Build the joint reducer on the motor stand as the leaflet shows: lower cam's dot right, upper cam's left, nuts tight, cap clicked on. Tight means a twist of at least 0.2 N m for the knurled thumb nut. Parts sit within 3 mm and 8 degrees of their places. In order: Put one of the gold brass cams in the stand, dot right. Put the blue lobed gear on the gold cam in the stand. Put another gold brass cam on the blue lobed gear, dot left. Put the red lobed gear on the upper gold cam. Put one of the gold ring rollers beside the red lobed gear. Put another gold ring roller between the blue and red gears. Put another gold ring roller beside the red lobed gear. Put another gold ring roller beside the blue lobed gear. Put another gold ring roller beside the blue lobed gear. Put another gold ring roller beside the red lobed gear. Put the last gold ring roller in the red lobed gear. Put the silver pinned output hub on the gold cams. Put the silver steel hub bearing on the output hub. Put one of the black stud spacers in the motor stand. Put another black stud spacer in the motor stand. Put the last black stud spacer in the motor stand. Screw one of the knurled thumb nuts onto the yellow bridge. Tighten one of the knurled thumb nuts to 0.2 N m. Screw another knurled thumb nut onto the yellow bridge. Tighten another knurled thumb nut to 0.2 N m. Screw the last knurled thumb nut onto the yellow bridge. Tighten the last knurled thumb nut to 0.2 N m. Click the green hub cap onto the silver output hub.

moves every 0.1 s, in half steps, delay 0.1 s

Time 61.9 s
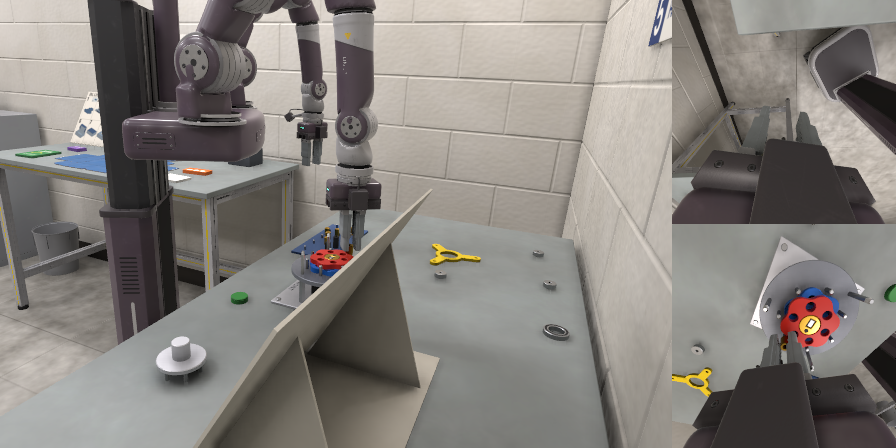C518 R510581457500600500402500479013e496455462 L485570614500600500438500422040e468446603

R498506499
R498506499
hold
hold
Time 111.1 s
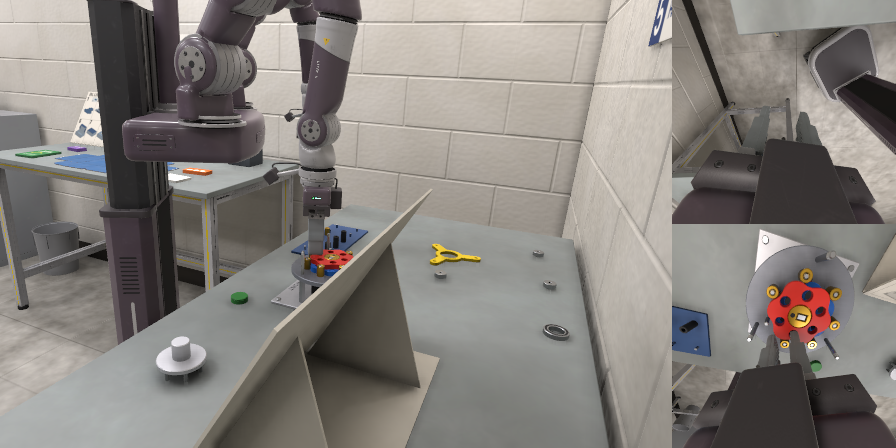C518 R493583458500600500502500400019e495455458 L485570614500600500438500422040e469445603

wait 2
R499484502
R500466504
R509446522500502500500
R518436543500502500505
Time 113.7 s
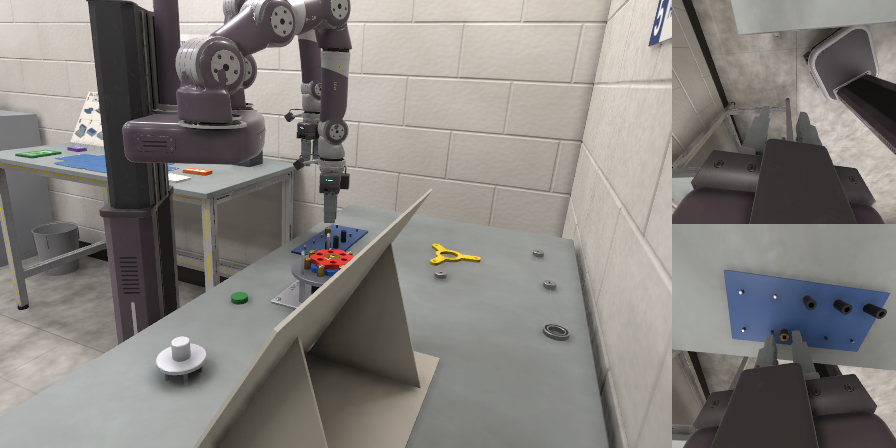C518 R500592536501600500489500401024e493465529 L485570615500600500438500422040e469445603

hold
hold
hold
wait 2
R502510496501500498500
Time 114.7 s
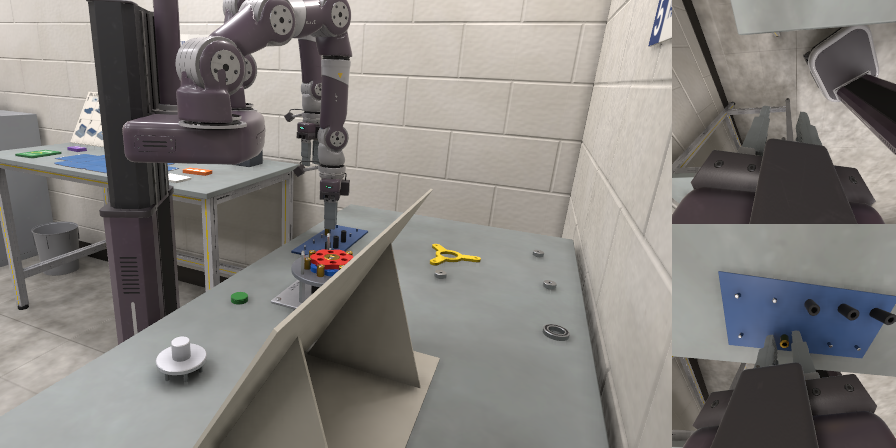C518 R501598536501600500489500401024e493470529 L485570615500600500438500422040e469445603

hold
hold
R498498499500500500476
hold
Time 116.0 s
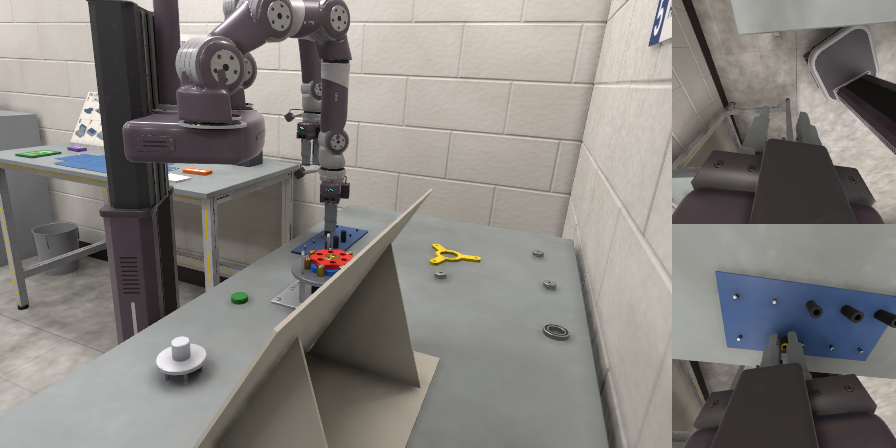C518 R501598536500600500489501401013e493471529 L485570615500600500438500422040e469445603

hold
R499498497
hold
R499496497
R497486496
R497474492501502498500
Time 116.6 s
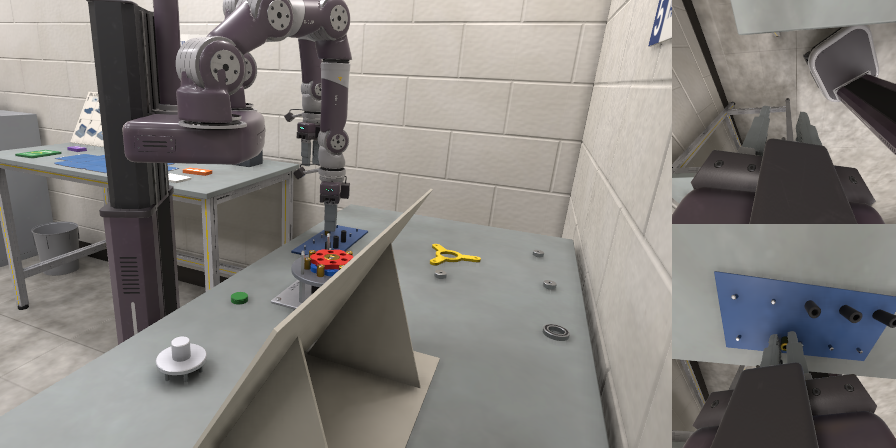C518 R501598535500600500489501401013e493471529 L485570615500600500438500422040e469445603

R497456471500506500500
R498442447500512500500
R499432428500516500500
R498426413499518502500
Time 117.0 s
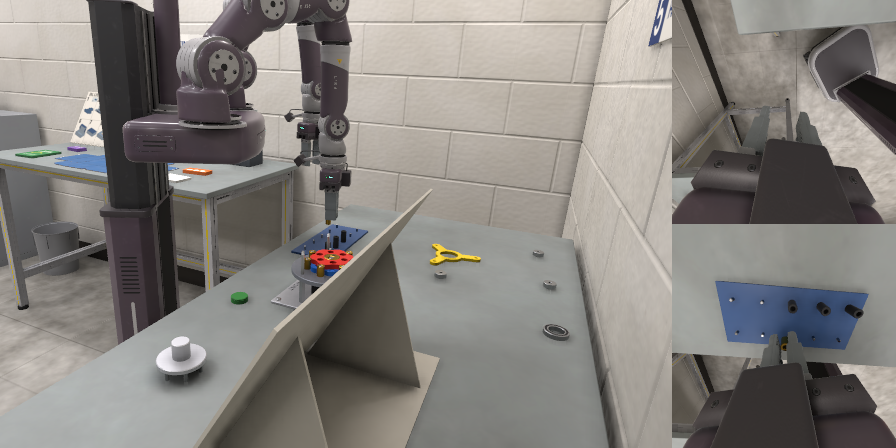C518 R501585526501600501481502402013e491458519 L485570615500600500438500422040e469445603

R497428406499520502500
R496434403497522501500
R495438401497524501500
R494444398497524501500
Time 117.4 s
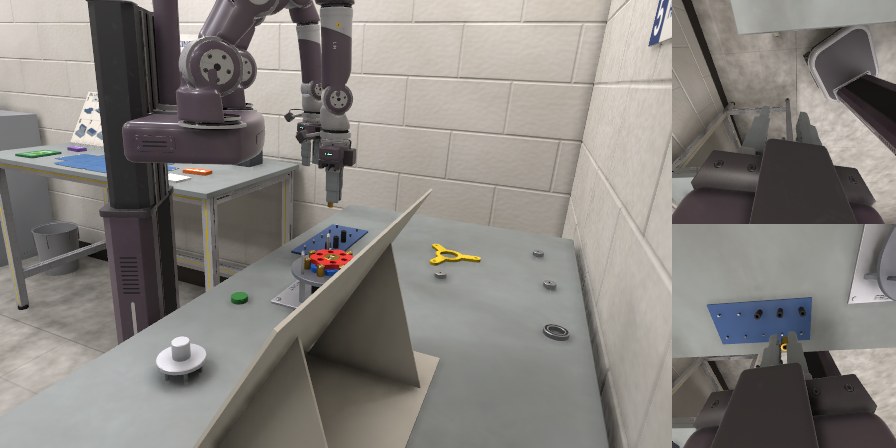C518 R502568507501600502465502406013e489442501 L485570615500600500438500422040e469446603

R493450395498524499500
R493458393497524501500
R494468386497526501500
R497482384497526501500
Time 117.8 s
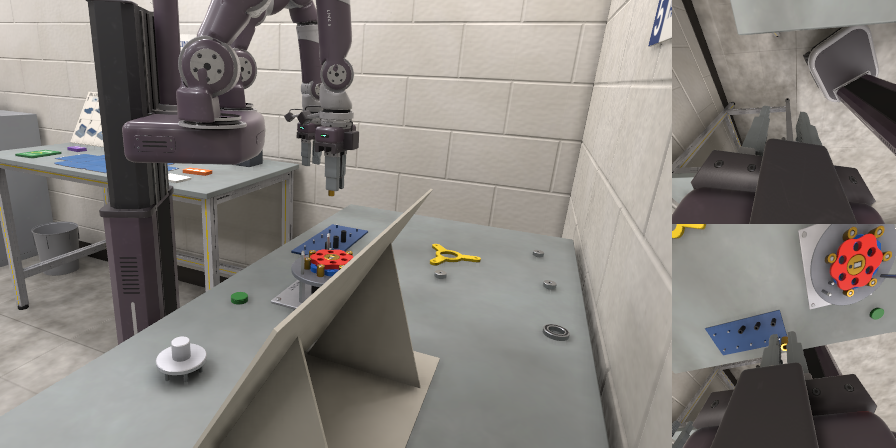C518 R502558484501600502448502414013e483433482 L485570615500600500438500422040e469445603

R501508390497526501500
R501538402497522501500
R501562428497516501500
R501576455497510501500
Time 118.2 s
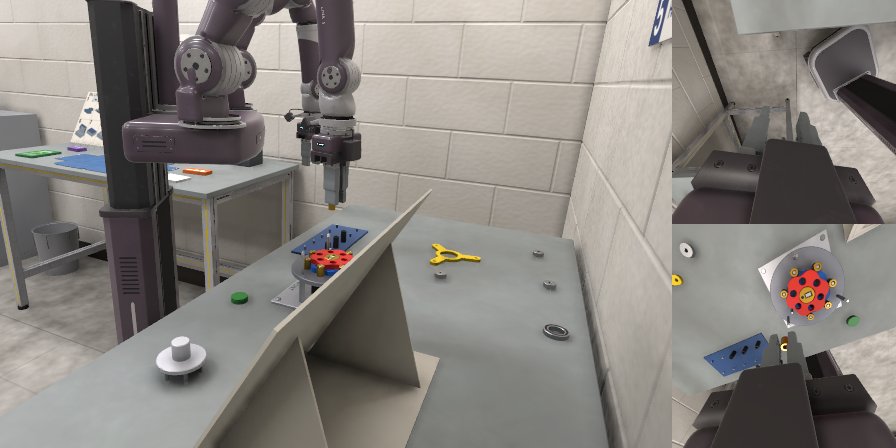C518 R502564464500600502435502424013e488438467 L485570614500600500438500422040e469445603

R498570478498506499500
R496554491
R495534497
R496518500
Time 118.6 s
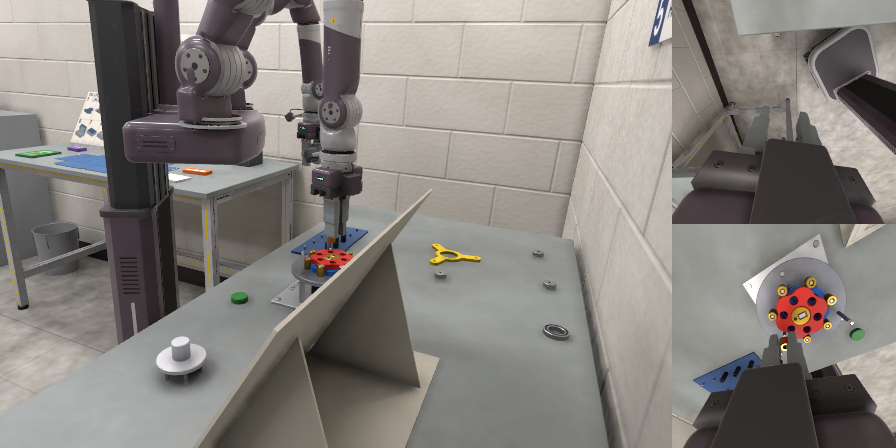C518 R502577461500600501433501426013e491450464 L485570614500600500438500422040e469445603

hold
hold
hold
hold
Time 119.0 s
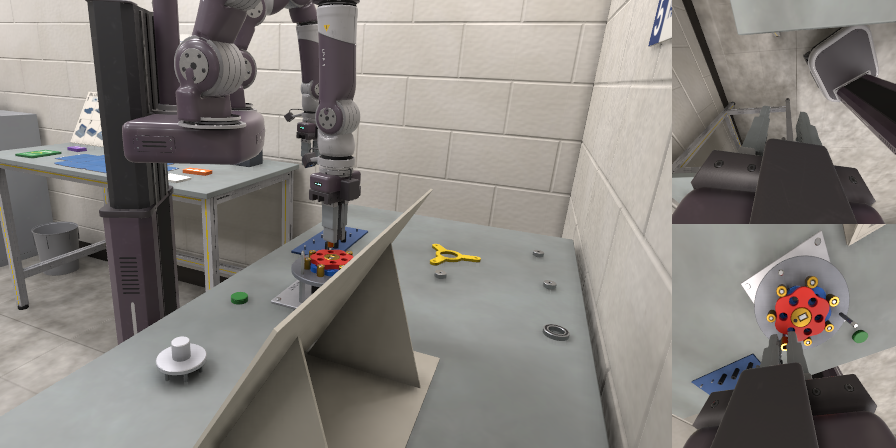C518 R502578461501600501433501425013e490451465 L485570614500600500438500422040e469445603

R498500499
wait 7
R499498502
hold
hold
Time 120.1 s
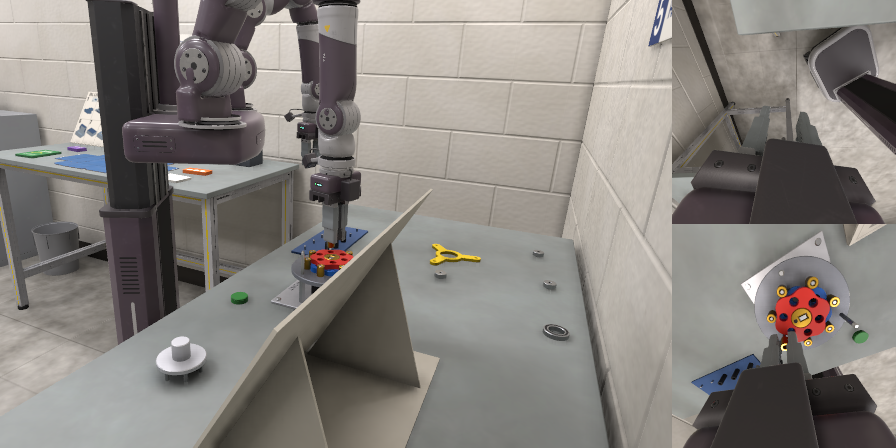C518 R502578461501600501433501425013e490451465 L485570614500600500438500422040e469445603

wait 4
R498500499
R498504499
R497512501
R497516501
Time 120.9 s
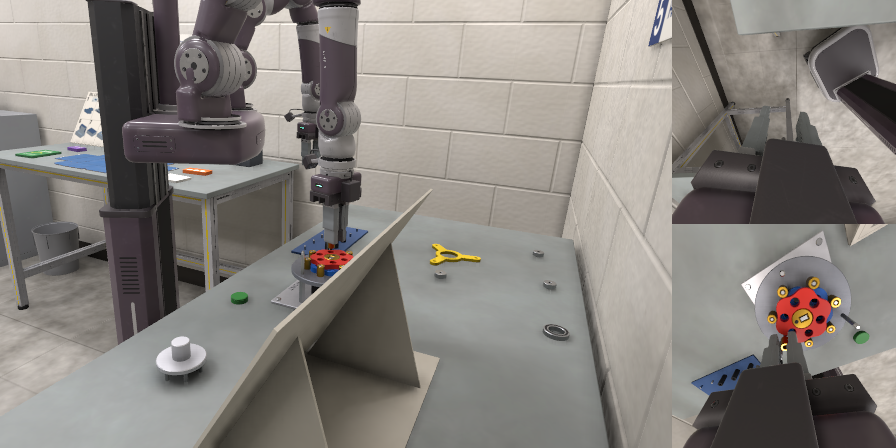C518 R502580461501600501433501425013e490453465 L485570614500600500438500422040e469445603

R498514499
R498512499
R498510499
R499508497
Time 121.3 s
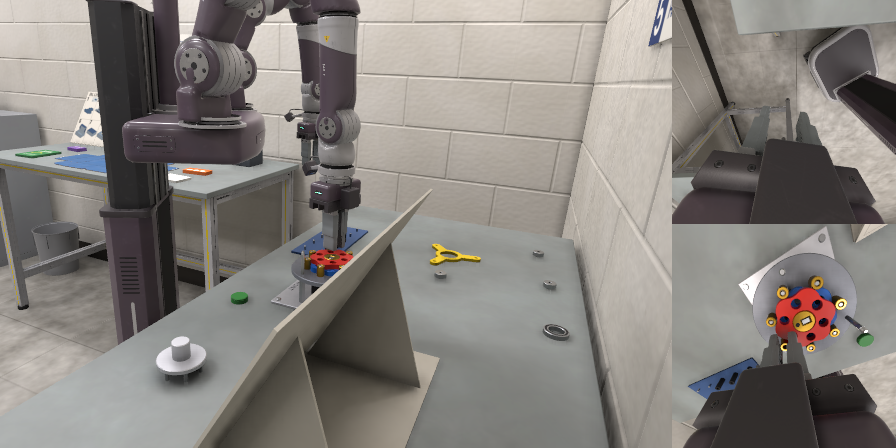C518 R502582462501600501433501425013e490455465 L485570615500600500438500422040e469445603

hold
R499502497498500499500
hold
hold
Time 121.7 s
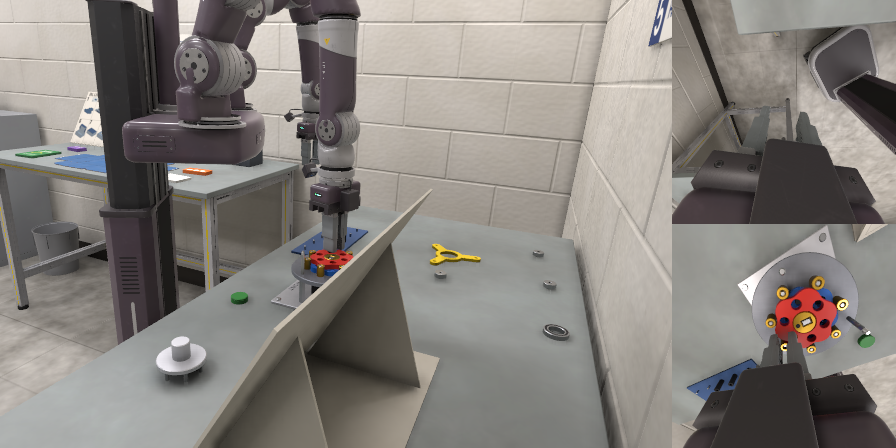C518 R502583462501600501433501425013e491456465 L485570615500600500438500422040e469445603

R499500497500500500510
R499500497500500500506
hold
hold
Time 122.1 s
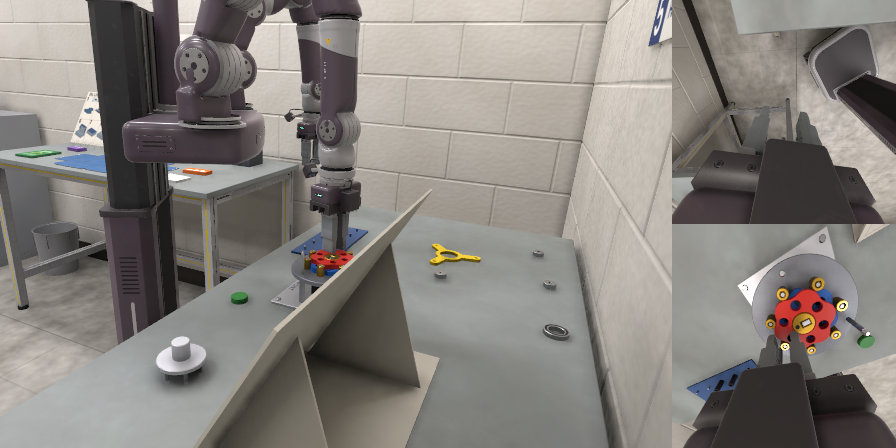C518 R502583461500600501433501426019e491456464 L485570615500600500438500422040e469445603

hold
hold
R496482498
R492462494
R480442474500502500500
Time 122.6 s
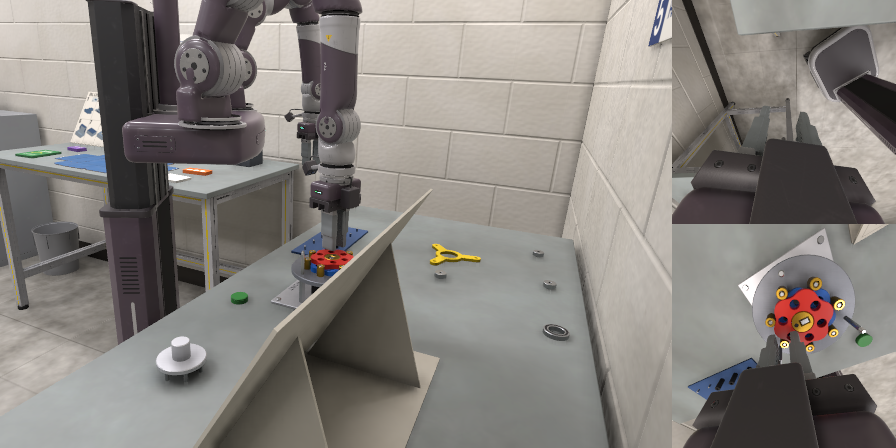C518 R502579461501600501433501425019e491452464 L485570614500600500438500422040e469445603

R460434450500506500521
R442452425500508500500
R429478407499510502500
R425500398499510502500e460496412 Le498500499
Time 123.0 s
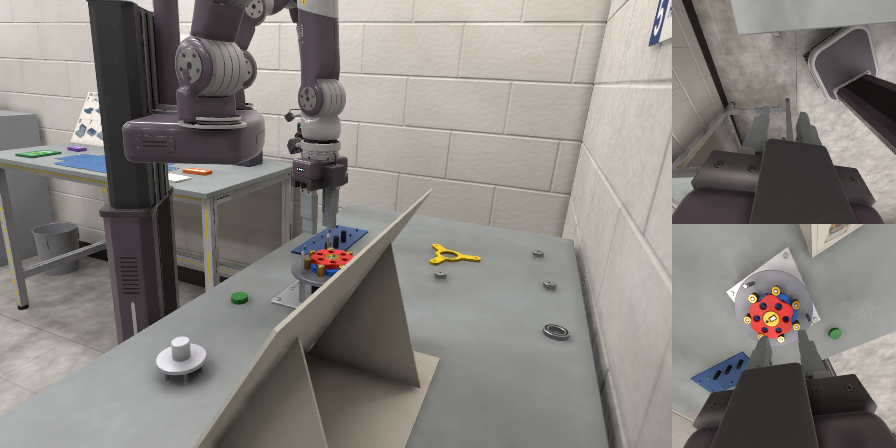C518 R491569446501600501429501429040e478443454 L484570615500600500438500422040e469445603

R425514398499510502500
R424524400497512501500
R420530402497512501500
R422534403499510502500
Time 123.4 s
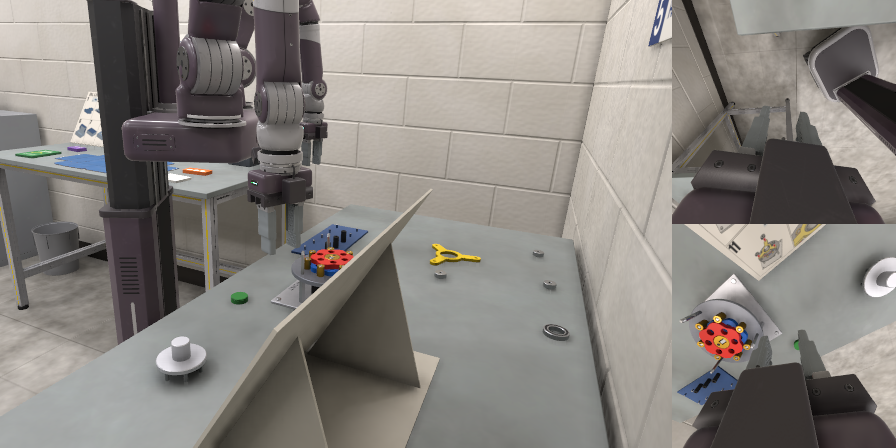C518 R476573424502600501424502435040e467447437 L485570614500600500438500422040e469446603

R422538403499510502500
R424540404496510503500
R425540405496510503500
R431542408496510503500
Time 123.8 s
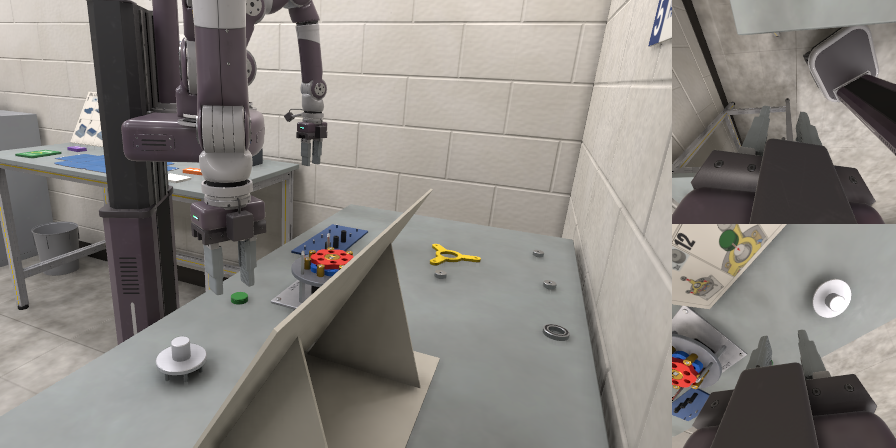C518 R460582403502600502419502441040e454457422 L485570614500600500438500422040e469446603

R436540415496508503500
R452530437499506502500
R468518461499506502500
R484506483
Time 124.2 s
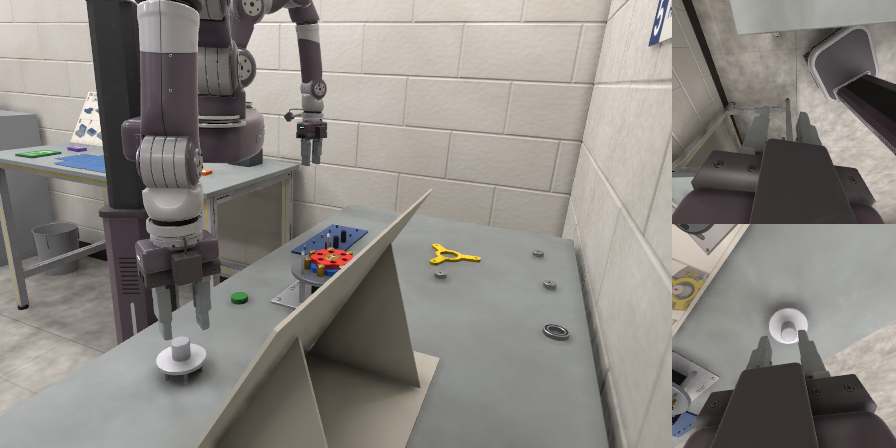C518 R449589389501600502416502445040e447466414 L484569614500600500438500422040e469446603

R496500495497500501500
hold
hold
hold
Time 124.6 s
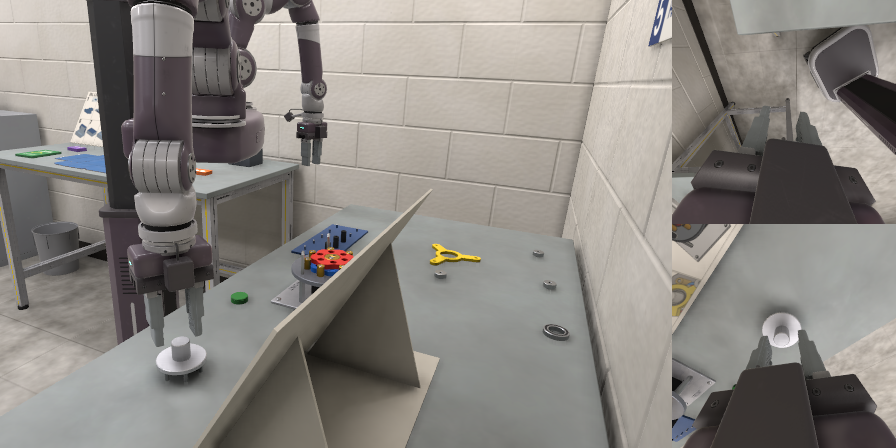C518 R449589389501600501416501445040e446466414 L485570614500600500438500422040e469446603

hold
hold
R501498503
hold
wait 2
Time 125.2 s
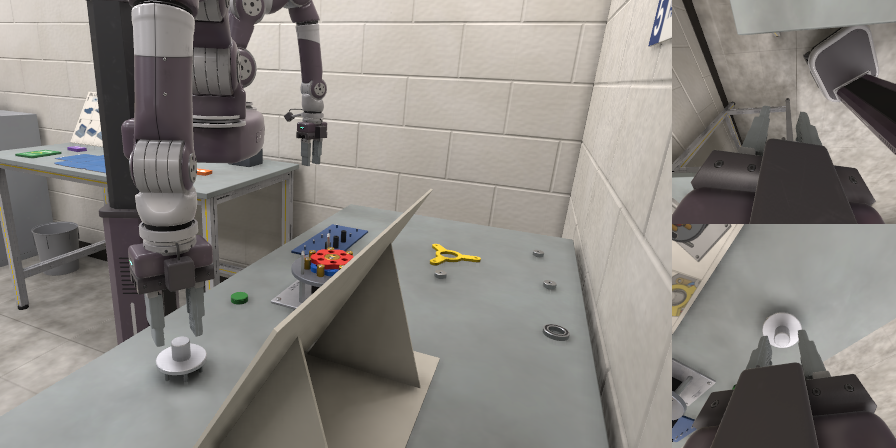C518 R449589389501600501416501445040e446466414 L485569614500600500438500422040e469446603

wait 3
R501512507
R502526510497500501500
R501532507
R500528504
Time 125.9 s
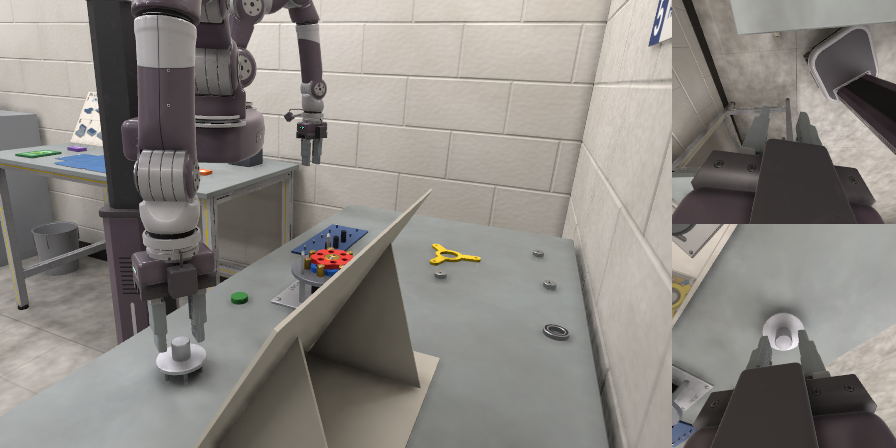C518 R449594390500600500416500445040e447470412 L485570614500600500438500422040e469446603

R499516502500500500500
hold
R499498502
R499498502500500500460
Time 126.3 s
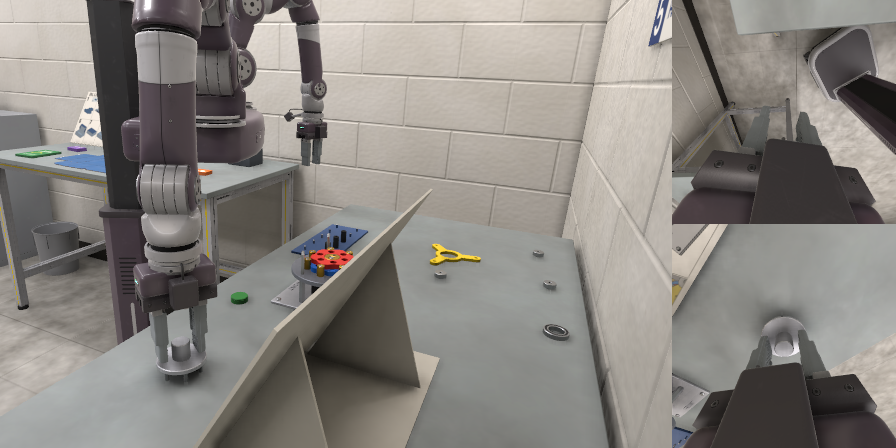C518 R449596390500600500416500445040e447472412 L485569614500600500438500422040e469446603

hold
hold
hold
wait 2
R501482503
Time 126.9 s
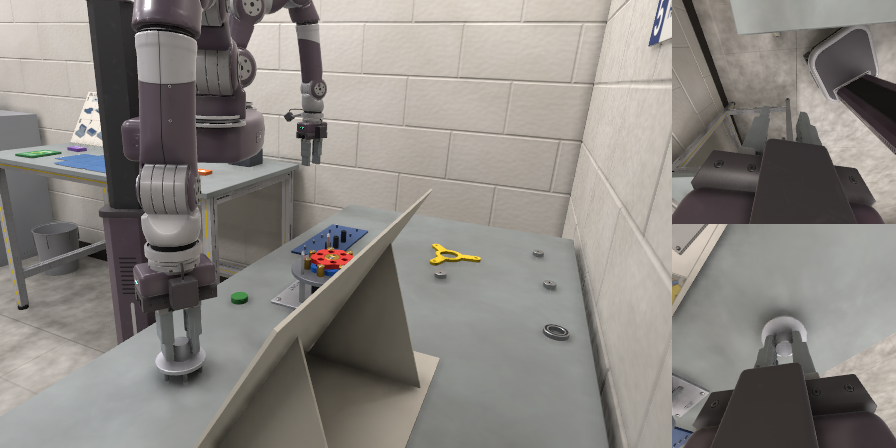C518 R449596390500600500416500445024e447472412 L485569614500600500438500422040e469446603

R505464507500498500500
R520444526500492500500
R536428548500488500500
R550428564500482500500
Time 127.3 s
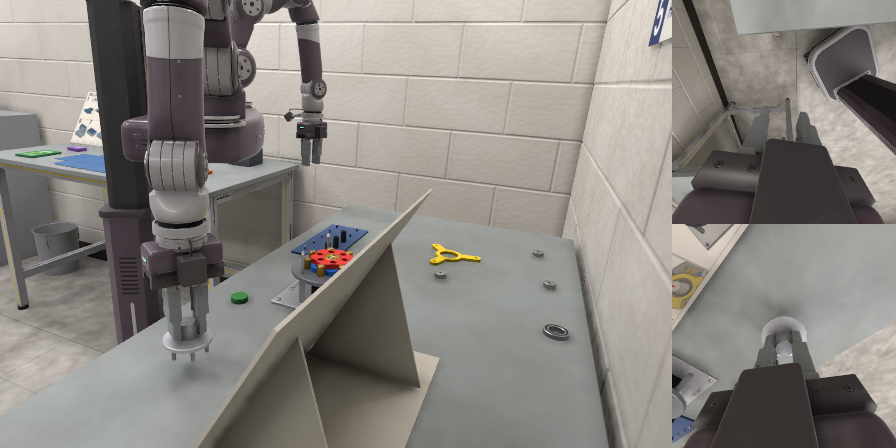C518 R452587393500600499419500442024e449465415 L484569614500600500438500422040e469446603

R559436578502478501500
R565444583503476499500
R569450585503474499500
R569456588503474499500
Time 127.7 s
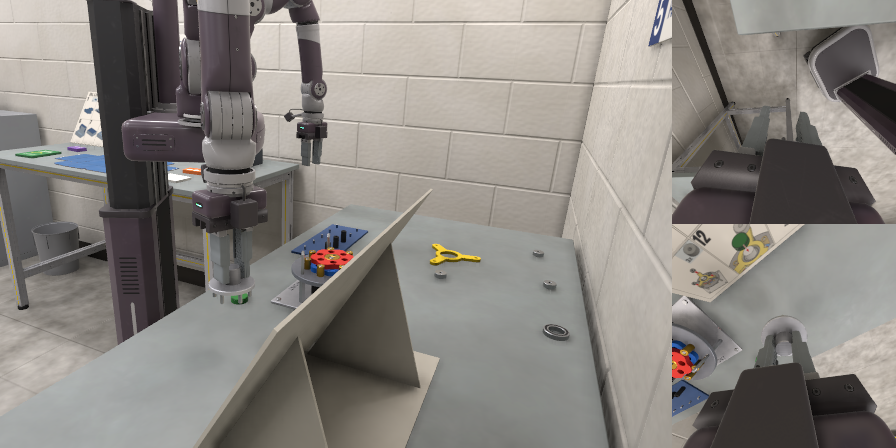C518 R468572412499600499431499428024e460448431 L485570614500600500438500422040e469446603

R568462590503474499500
R570468590503474499500
R572474591503474499500
R574482592502472496500
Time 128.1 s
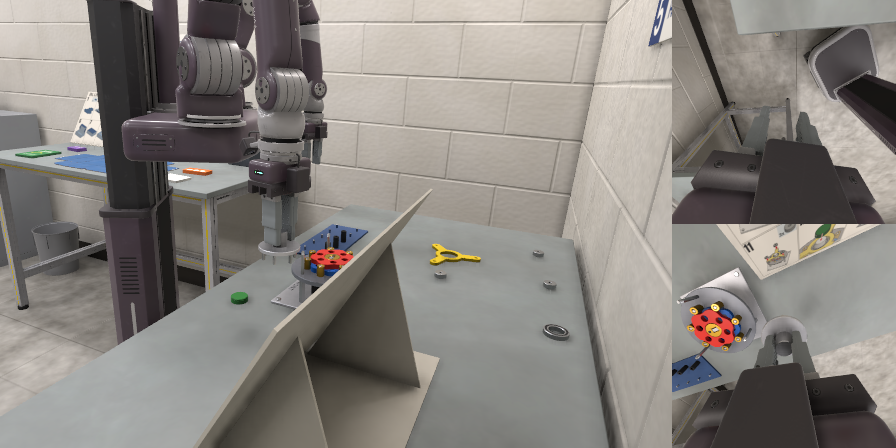C518 R484565431499600499446498416024e471441447 L485570614500600500438500422040e469446603

R572492591502472496500
R565508583503476499500
R555524571503480499500
R539534547504486497500
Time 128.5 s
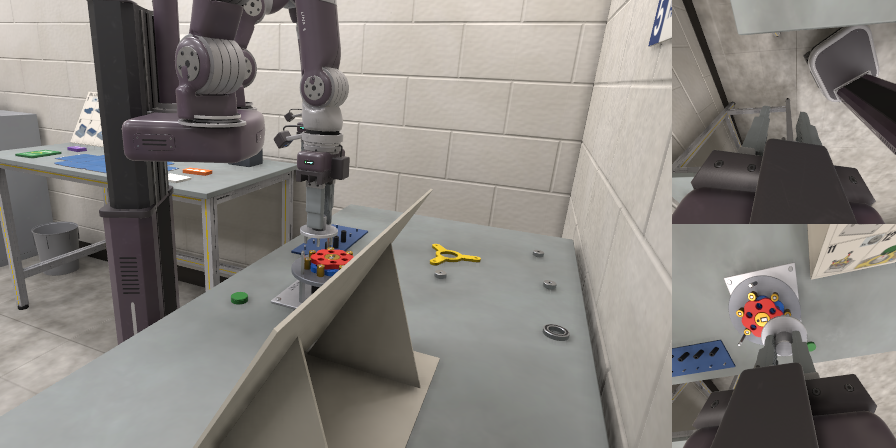C518 R498567448499600499462499407024e481442458 L485570615500600500438500422040e469446603

R520536526503492499500
R507530513
R502518505
R499508502
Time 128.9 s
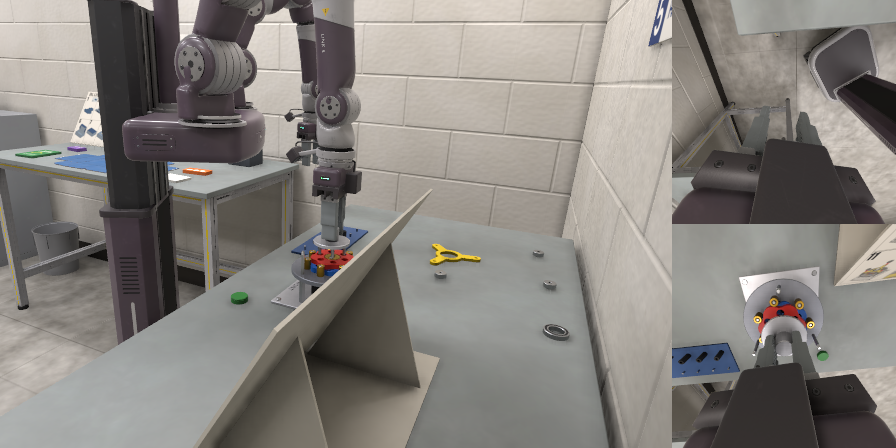C518 R501574452500600500466500406024e488448458 L485570614500600500438500422040e469446603

hold
hold
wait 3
R496498498
hold
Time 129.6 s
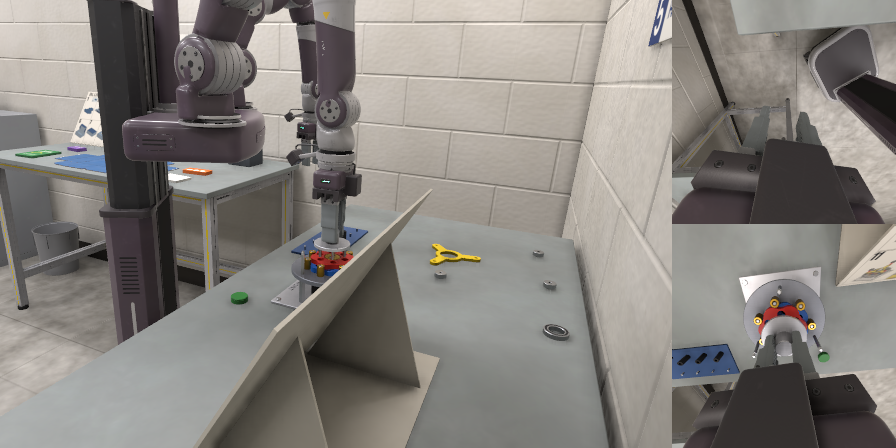C518 R501574452500600500466500406024e488448458 L485570614500600500438500422040e469446603

hold
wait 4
R498502499
R500506500
R500512500
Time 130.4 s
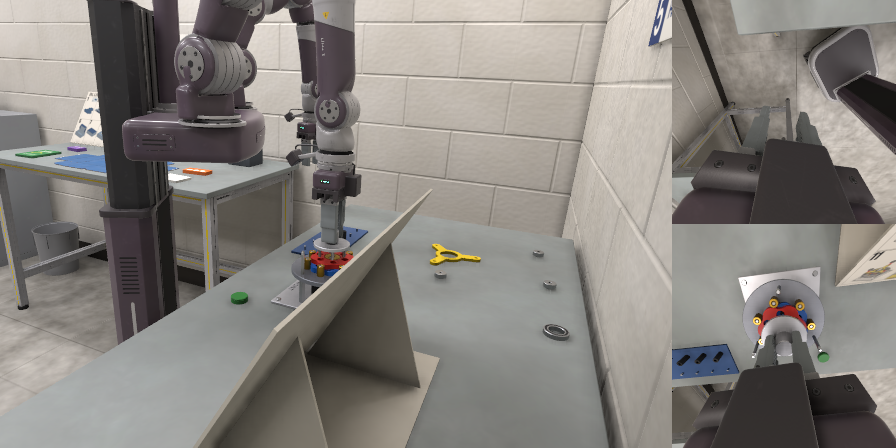C518 R501575452500600500466500406024e488449458 L485570614500600500438500422040e469446603

R498516499
R498516499
R497514501
R497512501e503514499
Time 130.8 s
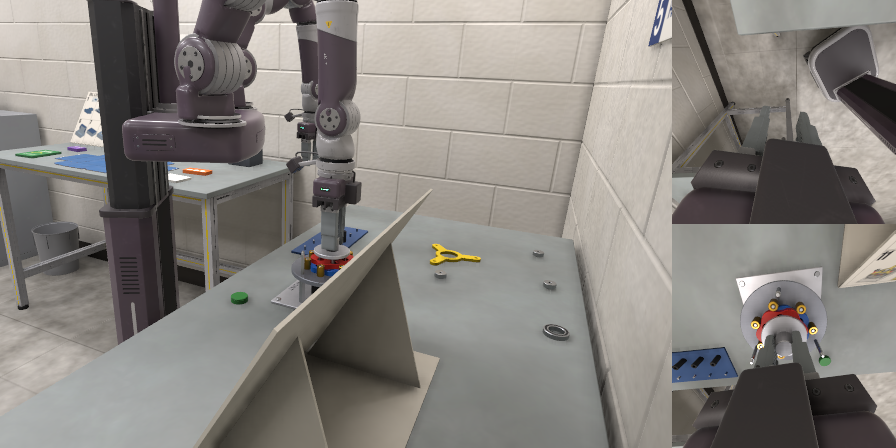C518 R501578451500600500466500406024e490451457 L485570614500600500438500422040e469446603

R500508500499498497500e499510502
Re495504502 Le503498504
R497500501
hold
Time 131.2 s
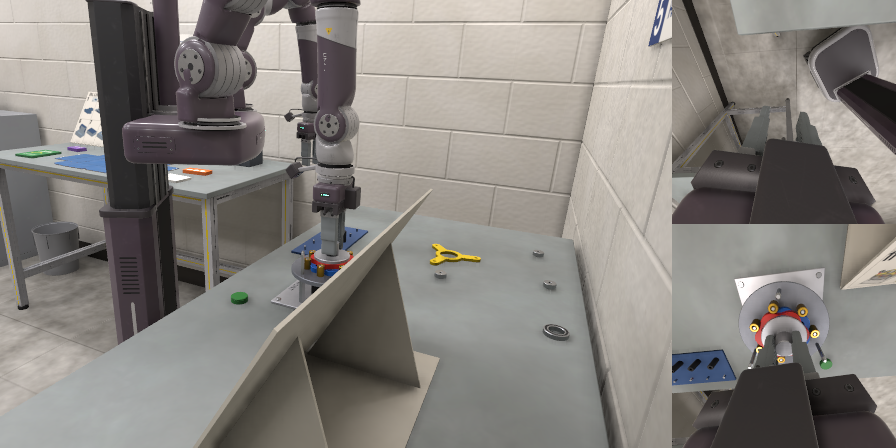C518 R501580452500600500466500406024e490453457 L485569614500600500438500422040e469445603

hold
R498500499500500500510
hold
hold
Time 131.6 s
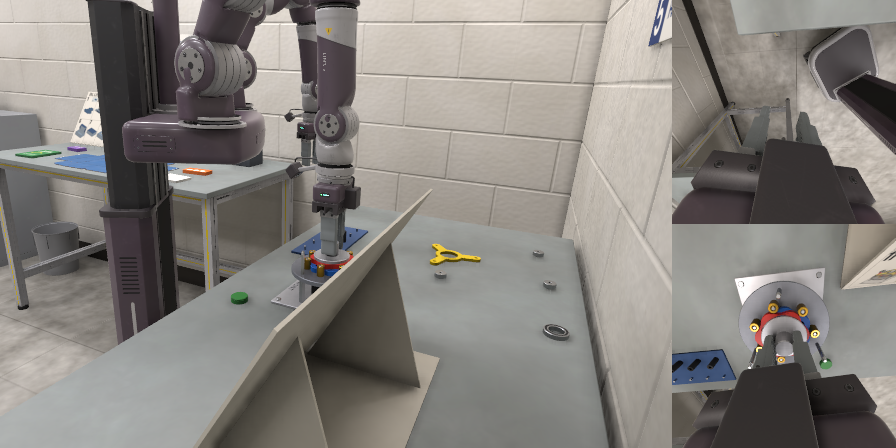C518 R501580452500600500466500406034e490454457 L485570614500600500438500422040e469445603

hold
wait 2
R497496501
R497484501
R498468499
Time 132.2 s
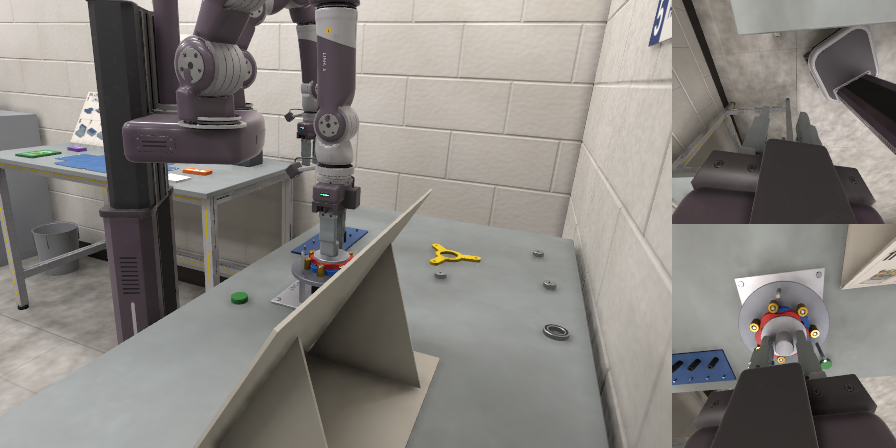C518 R501579452500600500466500406034e489452457 L485570614500600500438500422040e469445603

R501444498
R508424497
R523432494
R540456487
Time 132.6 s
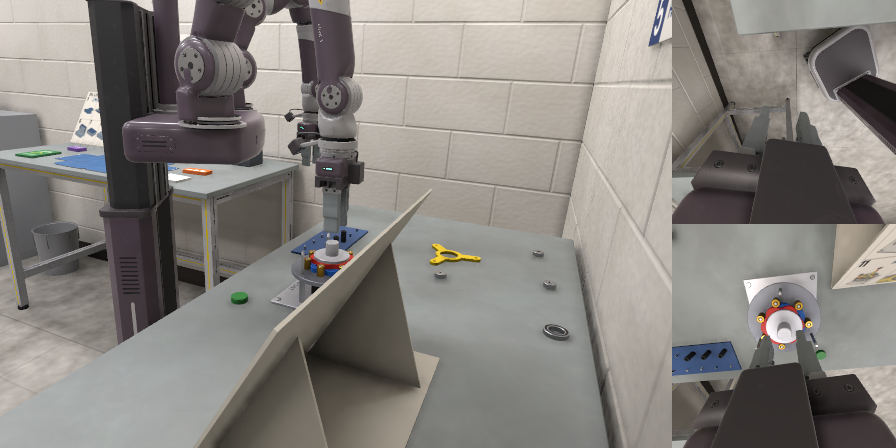C518 R504565451501600499466500406034e482442461 L485570615500600500438500422040e469445603

R558496483
R565526479
R551532484
R531524489
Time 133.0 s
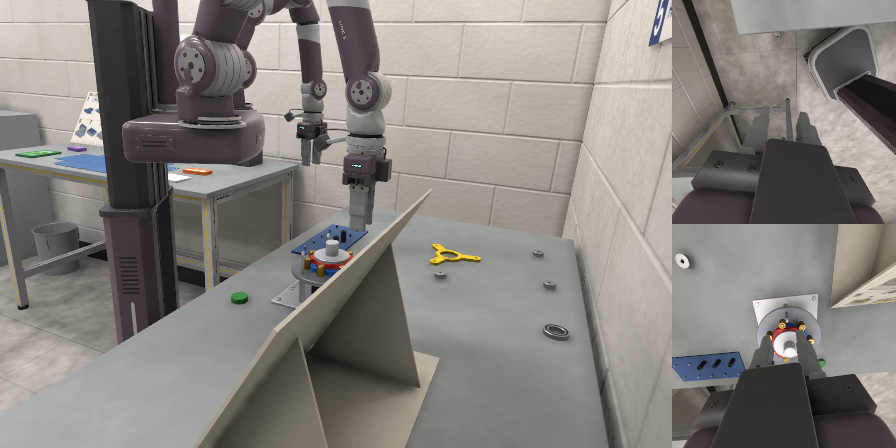C518 R515567447500600500467500406034e487445460 L485570614500600500438500422040e469445603

R512512495
hold
hold
hold
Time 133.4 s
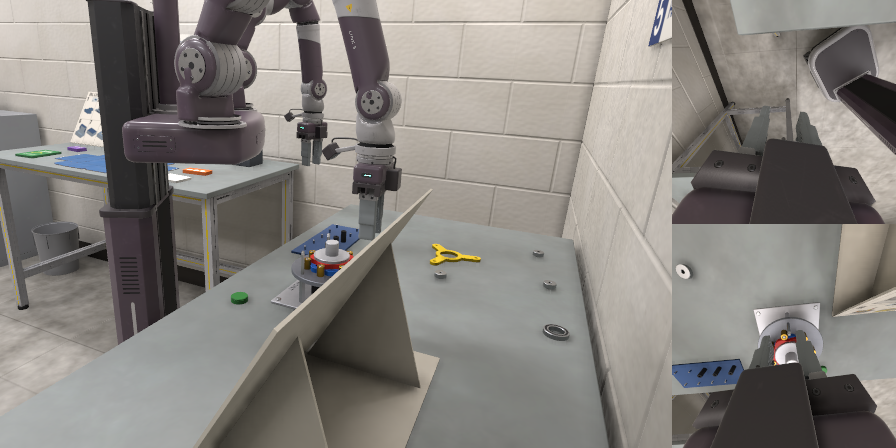C518 R518570446500600500466500406034e490449459 L485570614500600500438500422040e469445603

B501500500
B508496500
B520488501
B532481501
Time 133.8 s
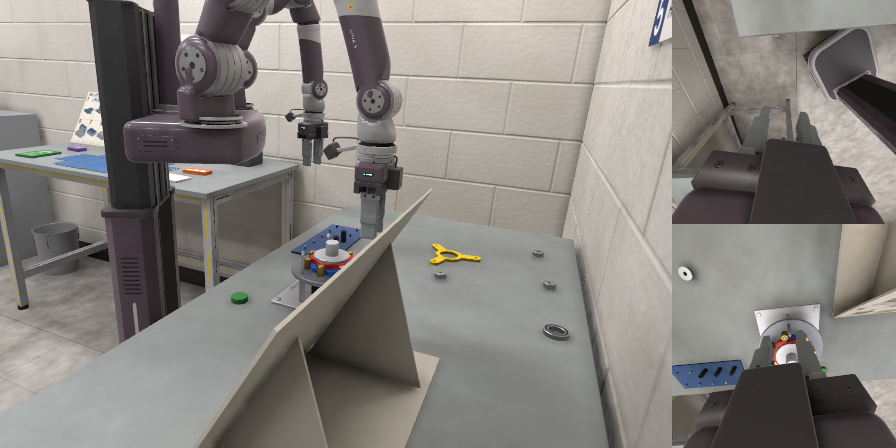C518 R521569445501600499467500406034e495449457 L487570613501600500438500422040e473445601

B541476501
R509506496 B545474501
B544475501
B537478500
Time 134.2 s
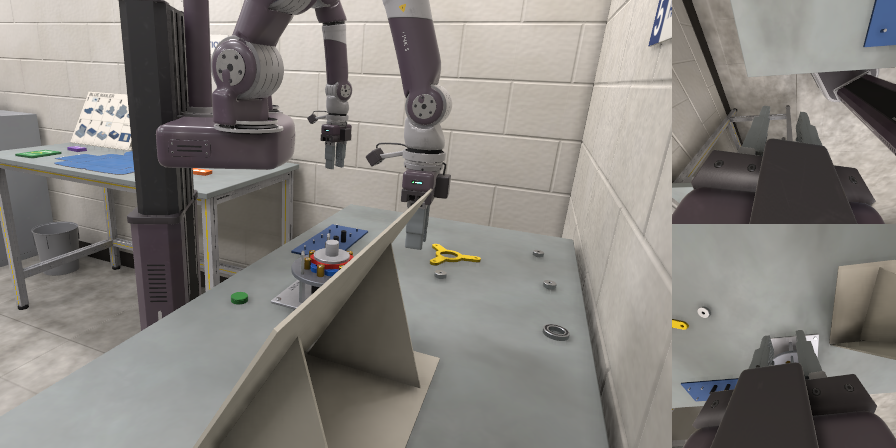C518 R543570436500600500467500406034e514449448 L509570604499600500438500421040e492445593

B526484500
B513493500
hold
hold
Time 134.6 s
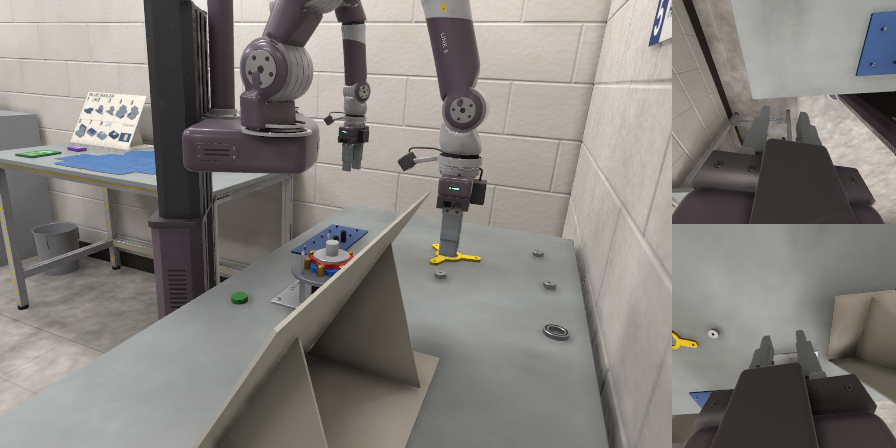C518 R550570432500600500467500406034e522449445 L516569600500600501438500421040e499445589

hold
hold
hold
hold
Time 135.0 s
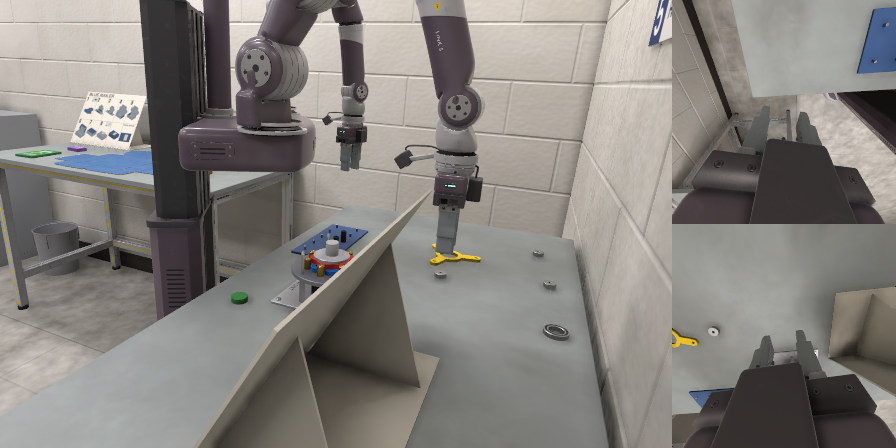C518 R550570433500600500467500406034e522449445 L516570601500600500438500422040e500446589

hold
hold
R505502498500492500500
R520508497500482500522
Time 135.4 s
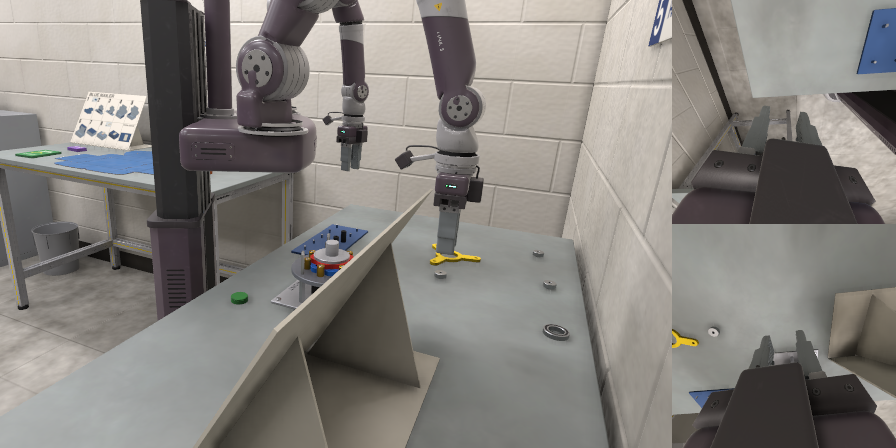C518 R550570433500600500469500405034e522449445 L515570601500600500438500421040e500445589

R537514494500468500500
R552520491500452500500
R567528488500436500500
R580534485500424500500
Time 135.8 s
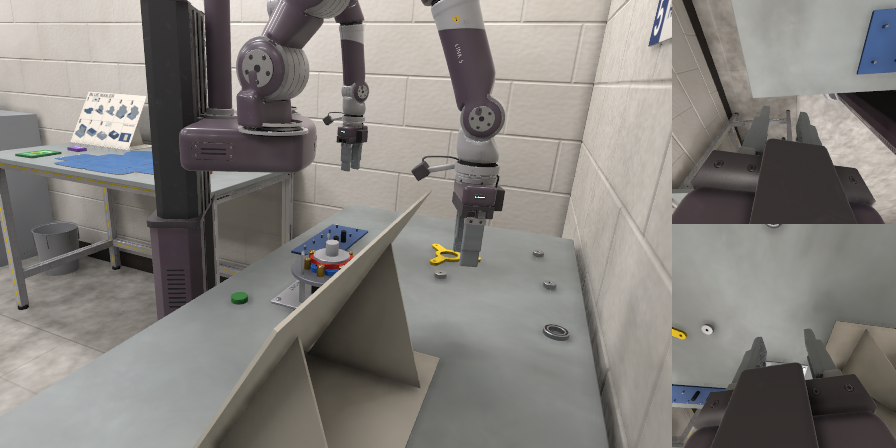C518 R561575431499600500504500400056e529457444 L516570601500600500438500421040e500445589

R587538484498418499500
R590538483499418497500
R590538483499418497500
R586536486499420497500
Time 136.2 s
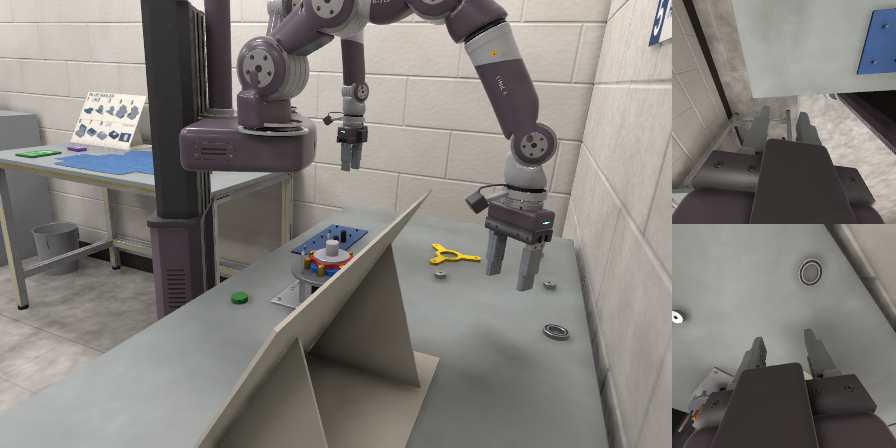C518 R579583427499600500555501417056e537468443 L516570601500600500438500421040e500445589

R574530487499430497500
R560524488499444497500
R539516493499462497500
R524508497499476497500
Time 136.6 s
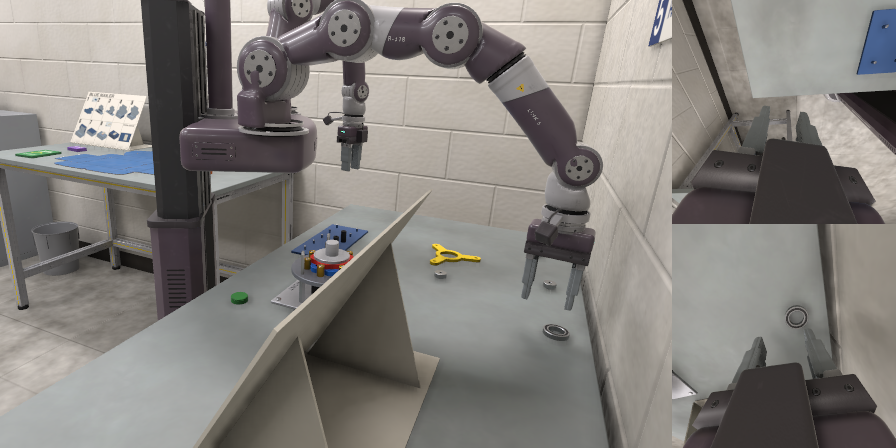C518 R594590424499600500589501454056e545487442 L516570601500600500438500421040e500445589

R510502498
hold
hold
hold
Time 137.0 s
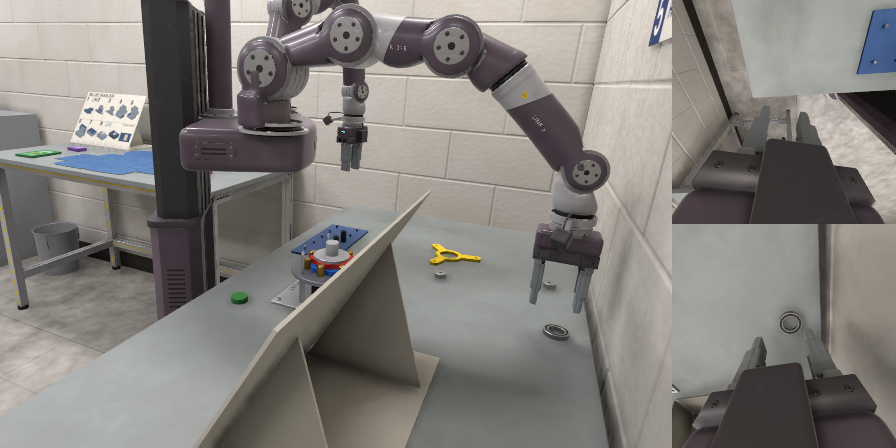C518 R596590424500600500591500458056e545488442 L516570601500600500438500421040e500445589

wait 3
R504510500 Le511496506
R509520500
R507528499
R503532499
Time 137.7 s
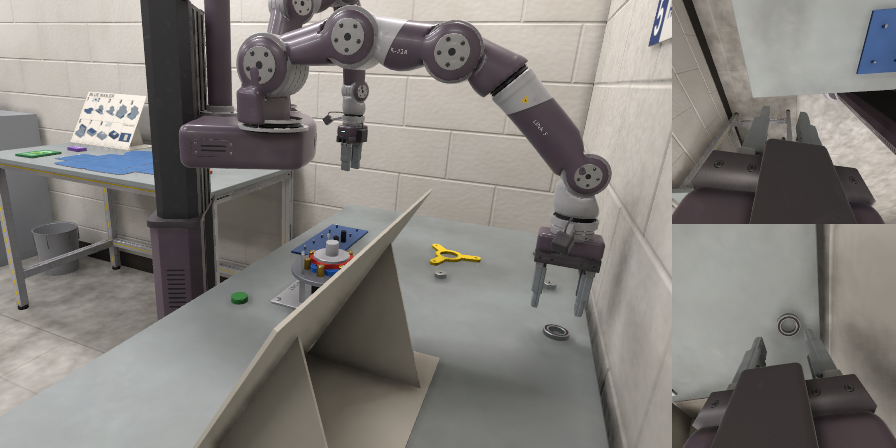C518 R597594424500600500591500458056e546493442 L516570601500600500438500421040e501445590

R502530501
R499530502
R498528499
R498522499
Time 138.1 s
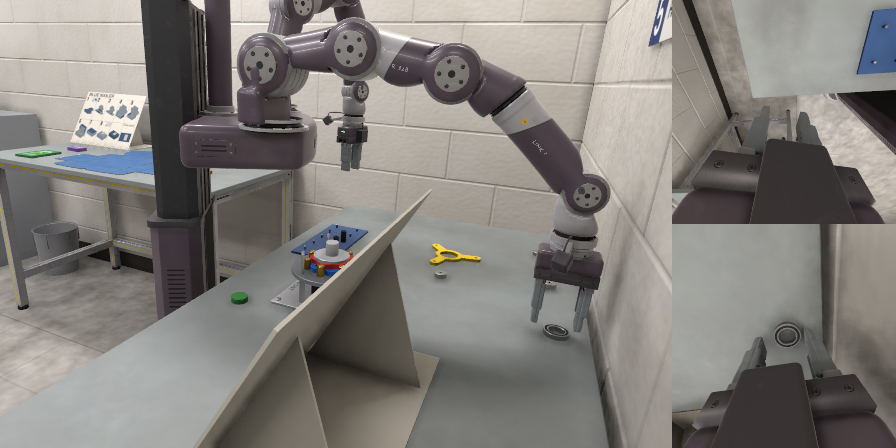C518 R598601424500600500591500458056e546501442 L516570601500600500438500421040e501445590

hold
R497502501
hold
R497498501500498500460
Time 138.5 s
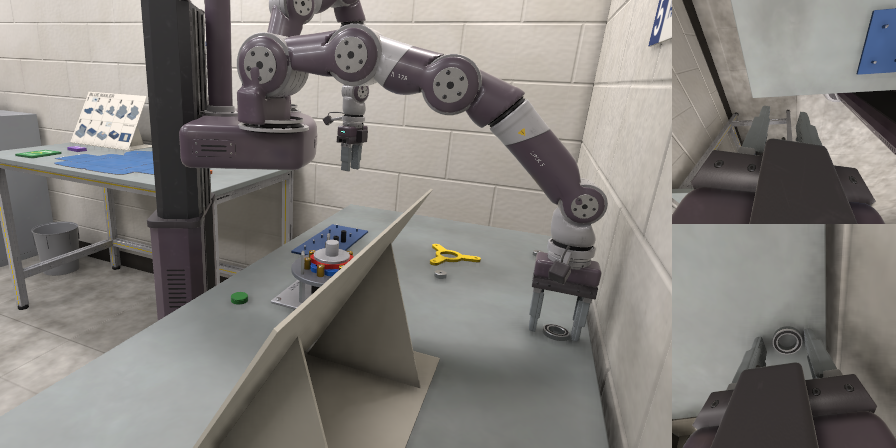C518 R598603424500600500591500458056e546502442 L516570601500600500438500421040e501445590

R499498502500498500460
R500498500500500500460
R498498499500500500490
R498498499498500499490
